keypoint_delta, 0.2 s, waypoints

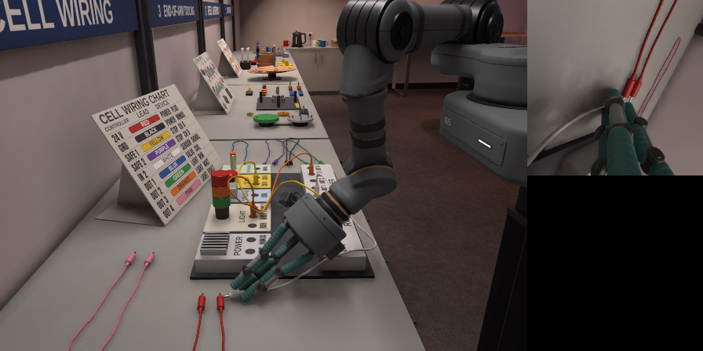R -44 455 602, -75 64 -18, -11 -38 -92, 16. Base. Camera 475, -1 37 93, 100 2 0

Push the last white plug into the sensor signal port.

R496485501503501495504507508 B500500500
